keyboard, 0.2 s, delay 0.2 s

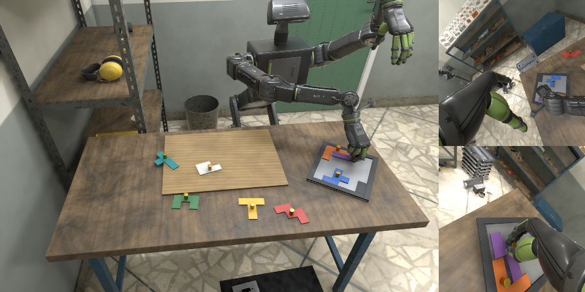R 523 800 888, -1 100 2, 34 3 -94, 2, tips 16 38 124, 23 51 123, 6 59 125, -10 43 56, -22 42 51. L 548 423 976, -1 100 0, -22 0 98, 96, tips 15 12 123, 21 -106 124, 4 -106 125, -13 -107 122, -28 -104 102. Base. Camera 1687, 0 64 76, 100 1 0

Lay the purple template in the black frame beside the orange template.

R> d1 f5 x2
